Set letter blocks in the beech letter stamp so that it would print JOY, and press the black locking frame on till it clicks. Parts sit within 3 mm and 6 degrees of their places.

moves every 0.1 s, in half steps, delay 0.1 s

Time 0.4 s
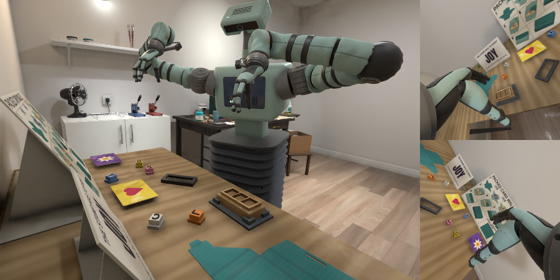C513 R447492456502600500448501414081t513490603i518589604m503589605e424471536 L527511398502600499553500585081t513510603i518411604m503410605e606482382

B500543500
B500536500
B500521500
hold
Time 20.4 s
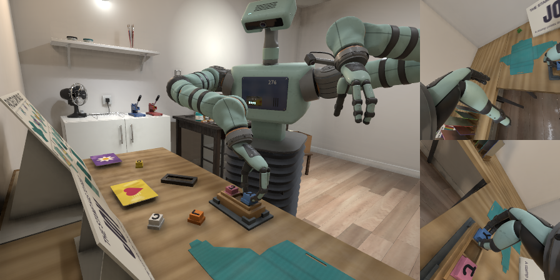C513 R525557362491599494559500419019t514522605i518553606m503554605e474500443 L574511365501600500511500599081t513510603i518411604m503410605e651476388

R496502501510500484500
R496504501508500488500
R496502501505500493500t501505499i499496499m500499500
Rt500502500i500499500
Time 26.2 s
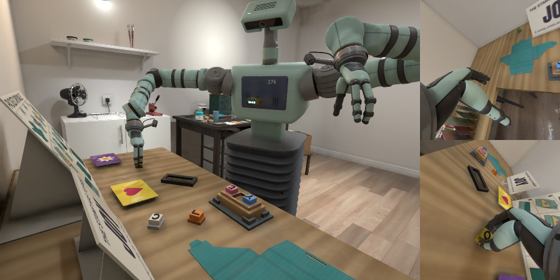C513 R437565436501600500528500404021t513522605i518556606m503555606e434489524 L574511366501600500511500599081t513510603i518411604m503410605e651476388

R501496502t500507498i500497499m500497499
R501490502i500498499m500498499
R503482500
R503476500
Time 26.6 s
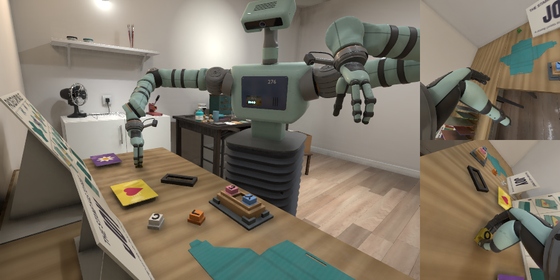C513 R437564436500600500528500404020t513522604i518555605m503555606e434488524 L574511366501600500511500599081t513510603i518411604m503410605e651476388

R501470502m500497499
R501470502
R501476502
R501486502
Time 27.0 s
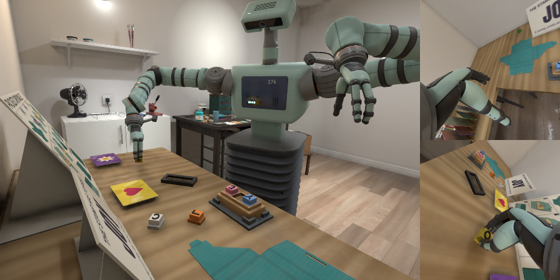C513 R437559436500600500527500404020t513522604i518556605m503555606e434485525 L574511366501600500511500599081t513510603i518411604m503410605e651476388

hold
hold
R508474497
R517454489500502500500
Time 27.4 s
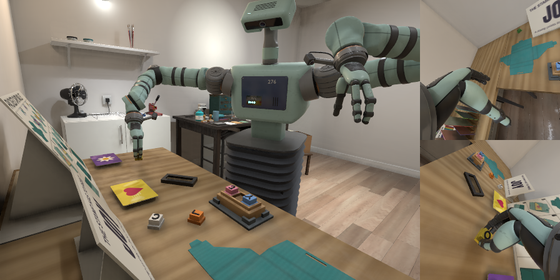C513 R438557436501600500528500404020t513522604i518556605m503555606e434484525 L574511366501600500511500599081t513510603i518411604m503410605e651476388

R536450471500510500500
R558456454501518502500
R580470437501528502500
R593484424500536503500
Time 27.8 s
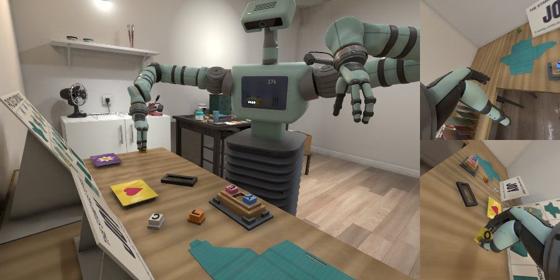C513 R447548428500600501518501402020t513522604i518556605m503555606e433483518 L574511366501600500510500599081t513510603i518411604m503410605e651476388

R598492417498542504500
R601494418498546504500e506534370
R601494418498546504500
R599494416499544506500
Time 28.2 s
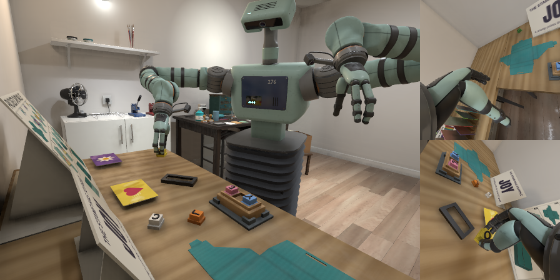C513 R468547410497600502485501401020t513522604i518556605m503555606e435490491 L574511366501600500510500599081t513510603i518411604m503410605e651477387

R601496418499544506500
R603498421501544504500
R605500420501544504500
R603500418501544504500
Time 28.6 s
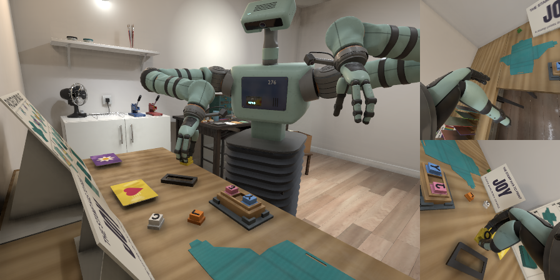C513 R490547391495600503453501411020t513522604i518556605m503555606e453492458 L574511365501600500510500599081t513510603i518411604m503410605e651476388

R600502420501542504500
R594504425502540503500
R581512438501532502500
R565520451500522500500
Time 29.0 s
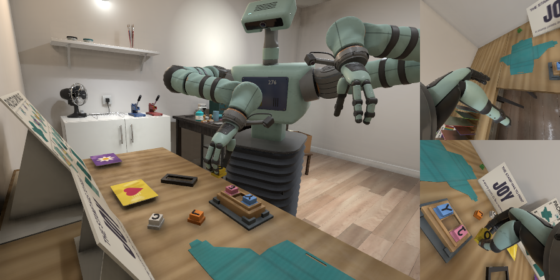C513 R512548374493600507429500430020t513522604i518556605m503555606e482492439 L575511365501600500510500599081t513510603i518411604m503410605e651476388

R540528470500512500500
R521530488
R508520497
R503506500
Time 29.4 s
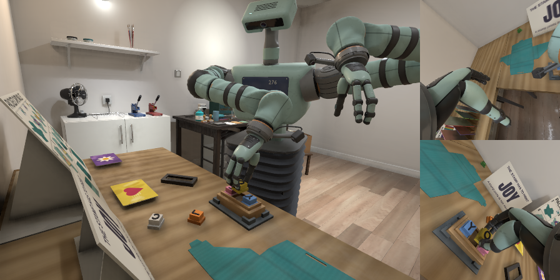C513 R520554367493599508423500436020t513522604i518556605m503555606e493497436 L575511365501600500511500599081t513510603i518411604m503410605e651476387

hold
R500498503
hold
hold
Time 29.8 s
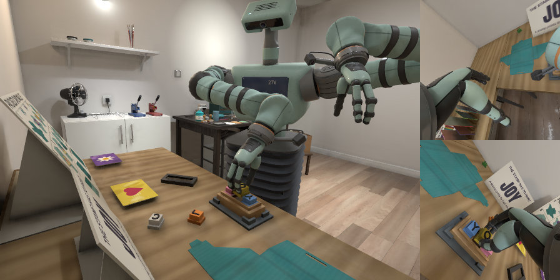C513 R520554367494600508423500436020t513522604i518556605m503555606e494497436 L574511365501600500511500599081t513510603i518411604m503410605e651476388

hold
hold
R499496506
R498496507
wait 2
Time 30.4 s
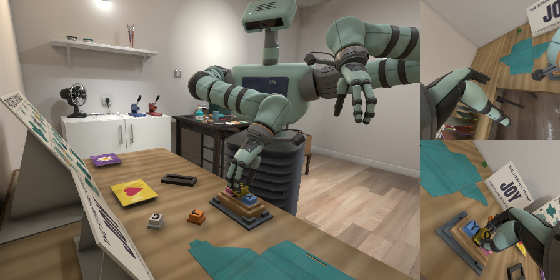C513 R520554367494600508423500436020t513522604i518556605m503555606e493497436 L574511365501600500511500599081t513510603i518411604m503410605e651476387

hold
R498502504501502504500
R498506504502502509500
R498508504503500508500
R500506503
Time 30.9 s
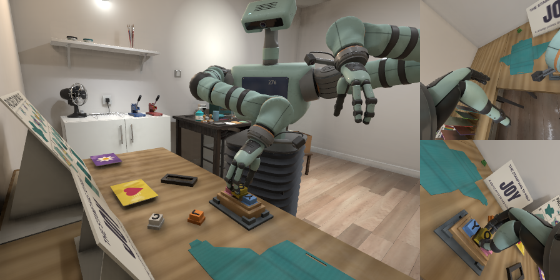C513 R519556368490599509423498436020t513522604i518556605m503555606e495498436 L574511365501600500511500599081t513510603i518411604m503410605e651476387

R501502502497500500500
R500500500493500495500
R498500504488500492500
R498502507486500488500t501505499i499497499m501497499
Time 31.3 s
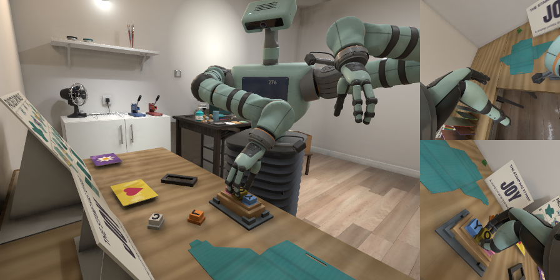C513 R519557367492599506423497436020t513522604i518556605m503555606e493498436 L575511365501600500511500599081t513510603i518411604m503410605e651476387

R496502508490500490500
R496502508493500495500t501504499m500498499
R498498504t500501500i500499500m500499500
R500494503t499500500i501501500m499501500
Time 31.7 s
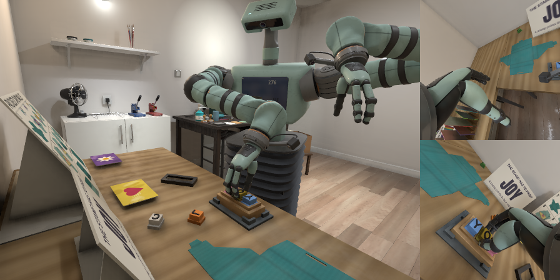C513 R519558368497600499423497436021t513522604i517555605m503555605e489499437 L574511365501600500511500599081t513510603i518411604m503410605e651476388

Rt499499500i501502500m500502500
Rt500498500i500502500m500502500
Rt500497500i500503500m500503500
Rt500494500i500506500m500507500
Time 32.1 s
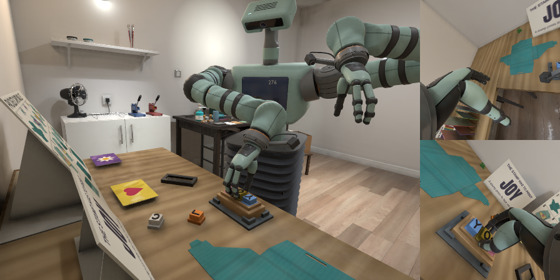C513 R519558368497600499423497436025t513520604i518558605m503557606e489499437 L574511365501600500511500599081t513510603i518411604m503410605e651476387

Rt500495500i500506500m500507500
hold
R498494504
R492482509
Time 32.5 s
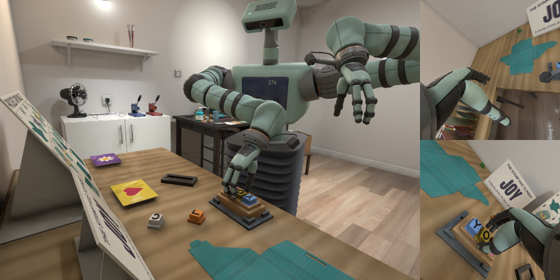C513 R519558368497600499423497436036t513515604i518564605m503564606e489499437 L574511365501600500511500599081t513510603i518411604m503410605e651476387

R484470518t500498500i500501500m500501499e474478506
R468470533499492498500t500496500i500504500m500503499e446474515
R452474549502484499500t500498500i500502500m500502500
R436482561502474499500t500494500i500506500m500506500
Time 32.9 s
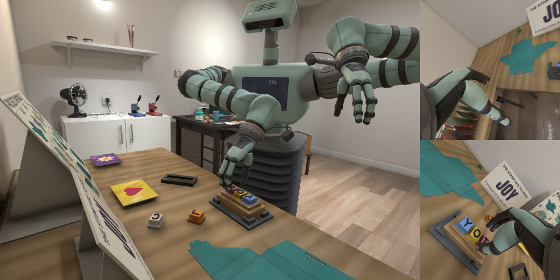C513 R514553373498600498426497433041t513513604i518566605m503566605e477494441 L575511365501600500511500599081t513510603i518411604m503410605e651476387

R426490571502466499500t500498500i500502500m500502500
R420496579503460498500t500493500i500507500m500506500
R417498581503458498500t500498500i500501500m500501500
R418502580503460498500t500494500i500506500m500506500
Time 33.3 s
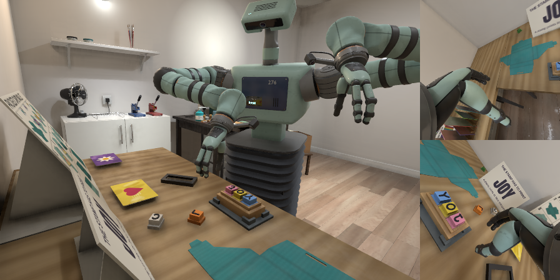C513 R498551388499600499446498416051t512508605i518571605m503571605e452493459 L574511365501600500511500599081t513510603i518411604m503410605e651476388

R422508575503462498500t500494500i500506500m500506500
R431518565502466499500
R445528553502472499500
R465534536502484499500
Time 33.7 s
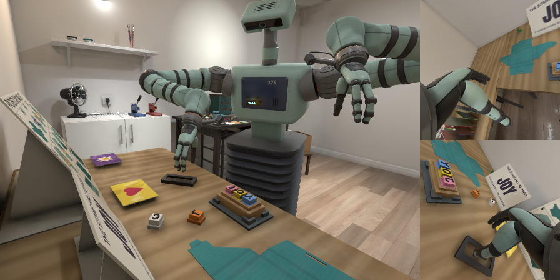C513 R482555403501600499471500404062t512502605i518577605m503577605e438495482 L574511366501600500511500599081t513510603i518411604m503410605e651476388

R482534519502494499500
R493522508e500506503
hold
R500500503
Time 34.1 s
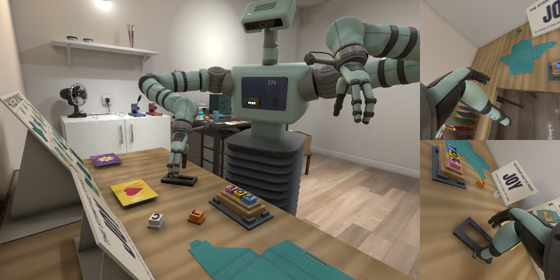C513 R478561406501600500476501403063t512501605i518577605m503577605e437496485 L574511365501600500511500599081t513510603i518411604m503410605e651476388

hold
hold
hold
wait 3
R503496500
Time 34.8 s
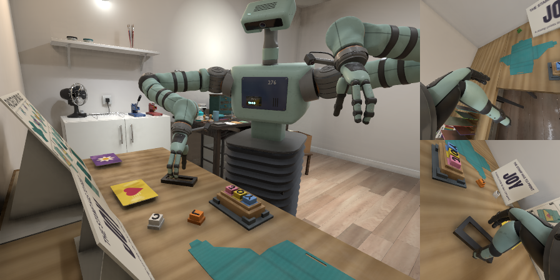C513 R478561406501600500476501403063t512501605i518577605m503577605e437496485 L574511366501600500511500599081t513510603i518411604m503410605e651476388

hold
hold
R501498502
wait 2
R500508503
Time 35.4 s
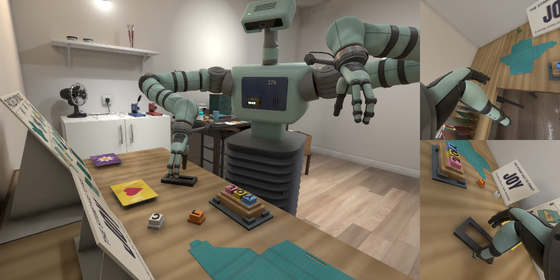C513 R478561406501600500476501403063t512501605i518577605m503577605e437497484 L574511366501600500511500599081t513510603i518411604m503410605e651476388

R497520502500498500500
R498522501
R500520503t500502500i500497500m500498500
R501512502t500505500i500495500m500495500
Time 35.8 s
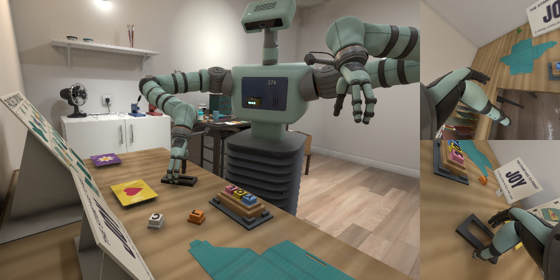C513 R478566406501600501477501403063t512502605i518577605m503577605e438500484 L574511366501600500511500599081t513510603i518411604m503410605e651476388

R501506502i500494500
Rt500505500i500494500m500495500
Rt500504500i500495500m500495500
Rt500504500i500495500m500495500
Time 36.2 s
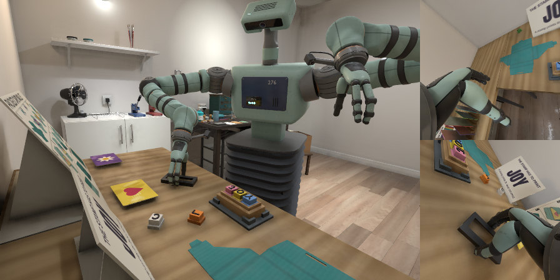C513 R478567406501600501476501403050t513507605i518570605m503571605e438501484 L574511366501600500511500599081t513510603i518411604m503410605e651476388

Rt500504500i500495500m500495500
Rt500499500i500500501m500495500
Rt500503500i500499500m501500500
R500492503t501508500i500496500m500499500
R501484504t501510499i500495499
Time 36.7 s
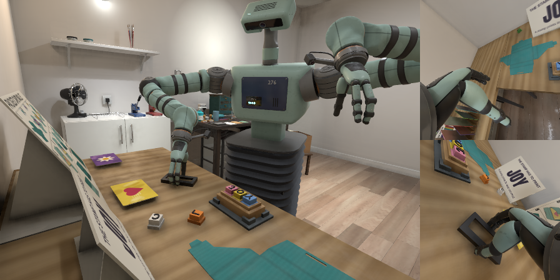C513 R478567406501600501476501403048t513507605i518568606m503568605e438500484 L574511366501600500511500599081t513510603i518411604m503410605e651476388

R501476504t500510499i500494499m500497499
R501470502m500496499
R501470502
R501474502
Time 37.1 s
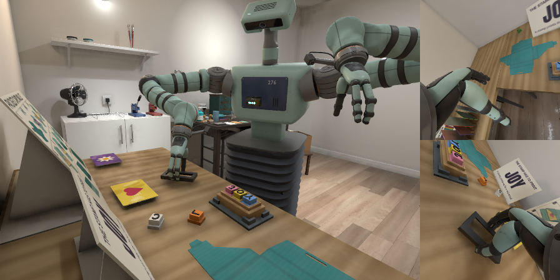C513 R478562406501600500476501403046t513509604i518567605m503568605e437497485 L574511366501600500511500599081t513510603i518411604m503410605e651476388

R500484500
hold
hold
R504478499
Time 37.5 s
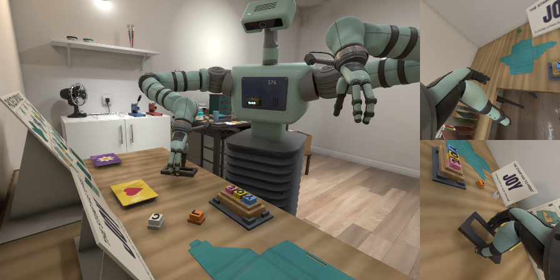C513 R478560406501600501476501403046t512509604i518567605m503568605e437496485 L574511366501600500511500599081t513510603i518411604m503410605e651476388

R512456493498502501500
R528450478498510501500
R547454460498520501500
R566468442500530503500e551488401
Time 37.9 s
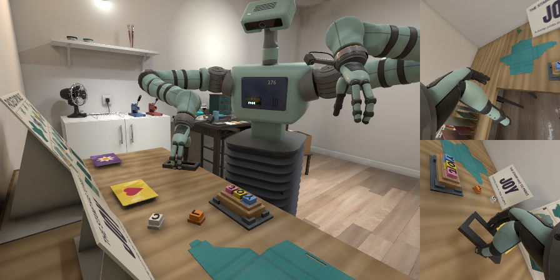C513 R482552402501600500471500404046t512509604i518567605m503568605e440492477 L574511366501600500510500599081t513510603i518411604m503410605e651476388

R580480427498538504500e577492378
R587490420497544505500e598498376
R589496419497544505500e616502385
R587500423497542505500e627502402
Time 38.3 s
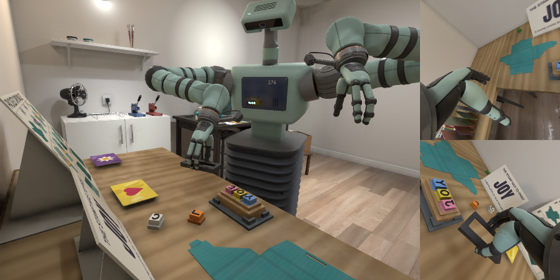C513 R500549385498600499444498417046t512509604i518567605m503568605e461491450 L574511365501600500510500599081t513510603i518411604m503410605e651476388

R582506430497540505500
R570512440495534504500
R554520455497524502500
R534524473497514502500
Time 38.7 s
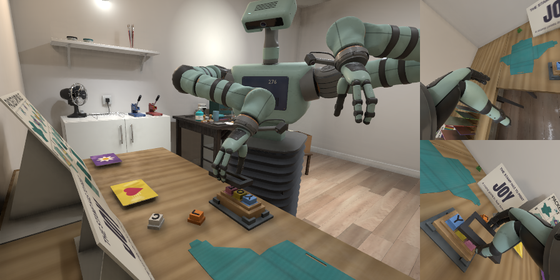C513 R516551371494600499423495436046t512509604i518567605m503568605e487494437 L575511365501600500510500599081t513510603i518411604m503410605e651476388

R517524486
R506516495
R501504502
hold
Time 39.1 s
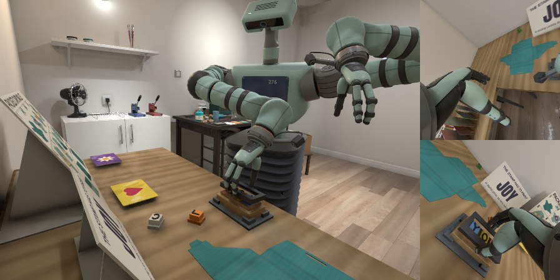C513 R520556367493600499421494439046t512509604i518567605m503568605e493496436 L574511365501600500511500599081t513510603i518411604m503410605e651476387

R500498503
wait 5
R498496504
hold
R499496506
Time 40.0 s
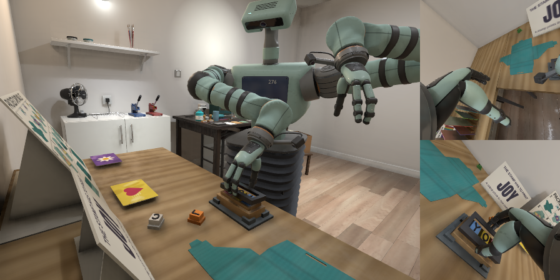C513 R520556367493600498421494439046t512509604i518567605m503568605e492497436 L574511365501600500511500599081t513510603i518411604m503410605e651476388

hold
hold
R498500504t502511499i500493499
R497502505501502502500t502514499i499491499m500495499
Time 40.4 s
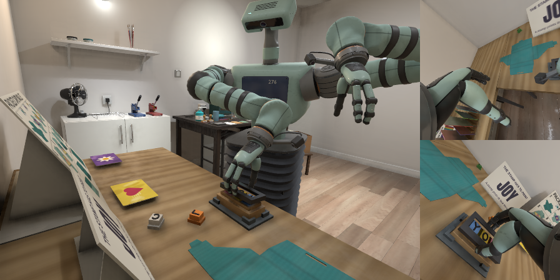C513 R520556368493600498421494439046t513509604i518567605m503568605e492497436 L574511365501600500511500599081t513510603i518411604m503410605e651476388

R498502504t502515499
R498502504i500490499m500494499
R495500504500500497500t500515498i500490499
R492498503502500496500
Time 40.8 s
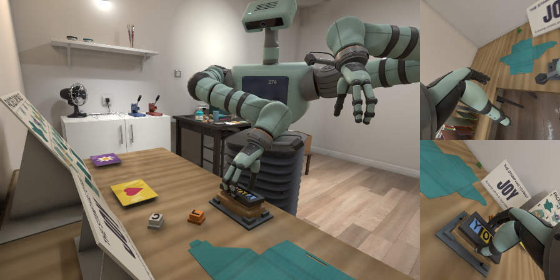C513 R519557368493600499420494440045t514509605i518567605m503567605e492497436 L575511365501600500511500599081t513510603i518411604m503410605e651476388

R494498502504500492500
R496498501505500491500
R501498502502500496500
R505500503498500501500
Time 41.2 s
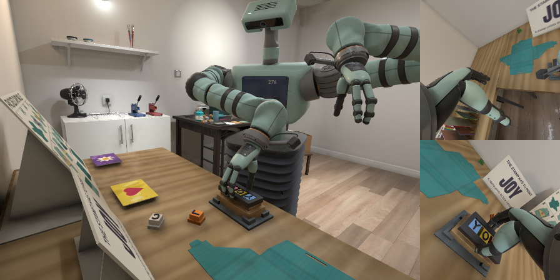C513 R519558368498600502420500440045t513509604i518567605m503567605e491498437 L574511365501600500511500599081t513510603i518411604m503410605e651476388

R507500505498500504500
R502500503498500504500
R495500504500500500500
R492498503500500497500
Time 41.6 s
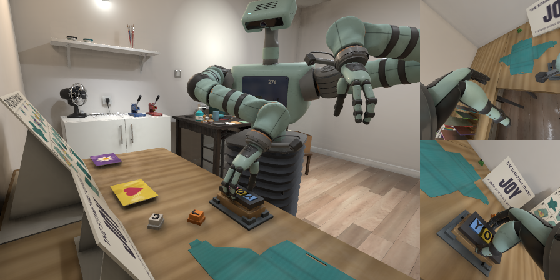C513 R519559368496600501420498440045t513509604i518567605m503567605e492498437 L575511365501600500511500599081t513510603i518411604m503410605e651476388

R494498502499500496500
R497498502499500493500
hold
hold
